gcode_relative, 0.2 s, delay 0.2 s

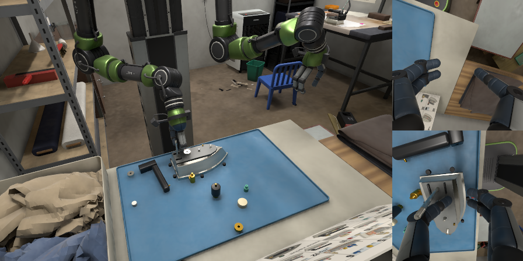R 340 -63 881, 0 0 -100, -100 1 0, 27, tips 0 -19 144, 12 26 147, -12 25 146. L 380 422 1018, 0 0 -100, -20 98 0, 60, tips 0 39 137, 12 -38 138, -12 -38 138. Base. Camera 975 -220 1419, -76 27 -59, 36 93 -4

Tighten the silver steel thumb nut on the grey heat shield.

T1 G91 G1 X-3.7 Y3.9 Z0.9 A0.0 B0.0 C0.0 S35.0
T1 M100 (thumb) 0.0 -1.2 0.5
T2 G91 G1 X0.3 Y0.0 Z-0.1 A0.0 B0.0 C0.0 S59.6
